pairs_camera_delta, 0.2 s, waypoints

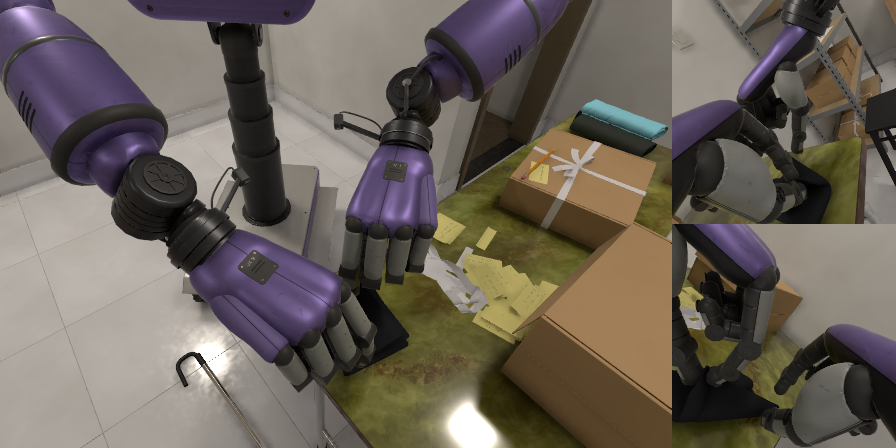R -7 196 571, 29 77 57, 82 11 -56, 8, tips 37 67 219, 37 125 220, 10 76 130, -17 70 116, -38 68 105. L 46 105 652, -10 90 43, 25 -39 89, 0, tips 38 -70 217, 38 -99 215, 11 -76 130, -17 -70 115, -38 -68 104. Camera 1355, 1 -71 -71

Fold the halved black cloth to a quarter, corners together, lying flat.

R: position x=+1 y=+1 z=+0 rotation rx=+0.0 ry=-0.1 rz=+0.0 grip=-1 thumb thumb_x=+0 thumb_y=+0 thumb_z=+0 index index_x=+0 index_y=-1 index_z=-1 middle middle_x=+0 middle_y=+0 middle_z=+0 ring ring_x=+0 ring_y=+0 ring_z=+0 little little_x=-1 little_y=-1 little_z=+0 | L: position x=-1 y=-9 z=-6 thumb thumb_x=+1 thumb_y=-11 thumb_z=-3 index index_x=-1 index_y=+10 index_z=-4 middle middle_x=+1 middle_y=+0 middle_z=+1 ring ring_x=+0 ring_y=+0 ring_z=+0 little little_x=+0 little_y=+0 little_z=+0
